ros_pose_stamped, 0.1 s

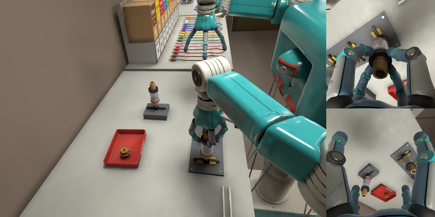R 416 -48 256, 0 0 -100, 0 100 0, 126, tips 0 -73 123, 72 0 123, 0 72 123, -72 0 123. L 405 287 121, 0 0 -100, -21 98 0, 33, tips 0 23 123, 23 0 123, 0 -23 123, -23 0 123. Base. Camera 425 689 564, 19 -76 -63, -98 -16 -10
right_pose: {position: {x: 0.4165, y: -0.0485, z: 0.2559}, orientation: {x: 0.000, y: -1.000, z: 0.000, w: 0.001}}
right_gripper: {position: 0.1261}
right_thumb: {thumb_x: 0.0000, thumb_y: -0.0726, thumb_z: 0.1232}
right_index: {index_x: 0.0724, index_y: 0.0000, index_z: 0.1233}
right_middle: {middle_x: 0.0000, middle_y: 0.0724, middle_z: 0.1233}
right_ring: {ring_x: -0.0724, ring_y: 0.0000, ring_z: 0.1233}
left_pose: {position: {x: 0.4045, y: 0.2874, z: 0.1212}, orientation: {x: 0.105, y: -0.995, z: 0.000, w: 0.002}}
left_gripper: {position: 0.0325}
left_thumb: {thumb_x: 0.0000, thumb_y: 0.0226, thumb_z: 0.1226}
left_index: {index_x: 0.0234, index_y: 0.0000, index_z: 0.1226}
left_middle: {middle_x: 0.0000, middle_y: -0.0233, middle_z: 0.1228}
left_ring: {ring_x: -0.0225, ring_y: 0.0000, ring_z: 0.1227}
base: {forward: 0.0000, left: 0.0000, turn_left: 0.000}

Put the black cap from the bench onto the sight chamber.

right_pose: {position: {x: 0.4164, y: -0.0485, z: 0.2560}, orientation: {x: 0.000, y: -1.000, z: 0.000, w: 0.001}}
left_pose: {position: {x: 0.4045, y: 0.2871, z: 0.1194}, orientation: {x: 0.105, y: -0.995, z: 0.000, w: 0.002}}
left_gripper: {position: 0.0179}
left_thumb: {thumb_x: 0.0000, thumb_y: 0.0077, thumb_z: 0.1156}
left_index: {index_x: 0.0014, index_y: 0.0010, index_z: 0.1116}
left_middle: {middle_x: 0.0010, middle_y: -0.0003, middle_z: 0.1118}
left_ring: {ring_x: -0.0015, ring_y: 0.0010, ring_z: 0.1127}
base: {forward: 0.0003, left: 0.0000, turn_left: 0.000}
